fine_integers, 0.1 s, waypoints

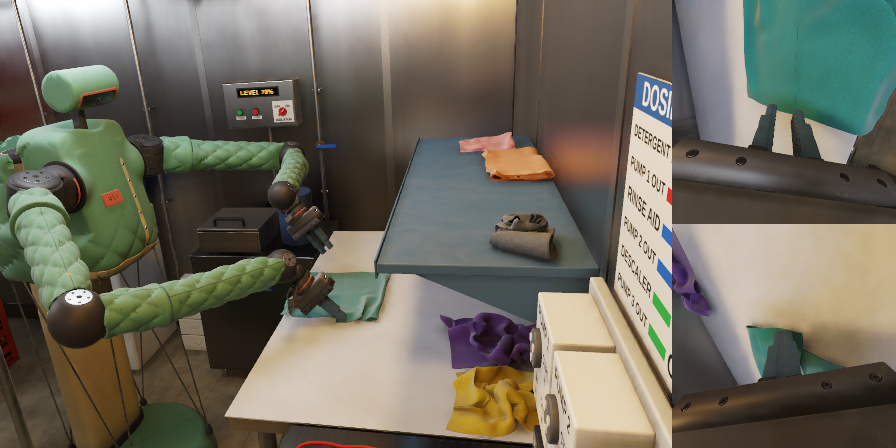R 887 -127 917, 68 13 -72, -71 -13 -70, 0. L 769 117 1005, 62 -4 -79, -79 5 -62, 20. Base. Camera 1308 -1341 1646, -30 89 -34, 95 30 -8
88657,-12724,91662,-19021,15792,-6377,0,76925,11680,100537,-17879,18996,-6547,2000,0,0,0

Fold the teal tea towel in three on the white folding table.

87140,-12745,91510,-19044,15798,-6362,0,76879,11748,100578,-17793,19086,-6581,2000,-88,4,-3
